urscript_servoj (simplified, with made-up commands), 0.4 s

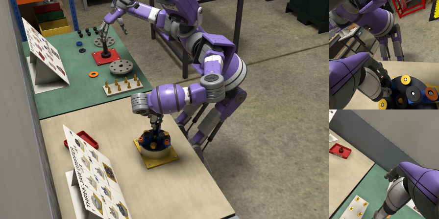R joints 133 49 -54 125 -94 113 -109, 422 -155 333, 0 0 -100, 100 0 0, 96, tips 15 -12 123, 21 106 124, 4 106 125, -13 107 122. L joints 141 64 -115 88 132 -99 -117, 425 324 121, 1 -1 -100, 75 66 0, 17, tips 16 -30 124, 25 -63 125, 5 -63 124, -10 -42 56. Torso joints 364. Base. Camera 887 1447 1211, -32 -70 -64, -90 43 -2
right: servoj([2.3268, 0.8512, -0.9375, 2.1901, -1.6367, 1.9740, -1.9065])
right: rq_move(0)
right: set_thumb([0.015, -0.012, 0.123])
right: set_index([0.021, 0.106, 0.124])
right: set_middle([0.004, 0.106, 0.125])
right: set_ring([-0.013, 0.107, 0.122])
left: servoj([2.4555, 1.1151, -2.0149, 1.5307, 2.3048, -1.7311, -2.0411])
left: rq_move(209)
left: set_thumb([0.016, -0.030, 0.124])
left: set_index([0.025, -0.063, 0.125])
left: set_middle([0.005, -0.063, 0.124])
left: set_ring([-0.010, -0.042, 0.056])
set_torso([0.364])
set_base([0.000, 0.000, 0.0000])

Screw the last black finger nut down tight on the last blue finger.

right: servoj([2.3279, 0.8495, -0.9374, 2.1897, -1.6353, 1.9751, -1.9050])
left: servoj([2.4506, 0.9493, -2.0261, 1.6020, 2.0598, -1.9686, -2.6397])
left: rq_move(248)
left: set_thumb([0.020, -0.064, 0.108])
left: set_index([0.021, -0.046, 0.118])
left: set_middle([0.005, -0.049, 0.118])
left: set_ring([-0.011, -0.043, 0.055])
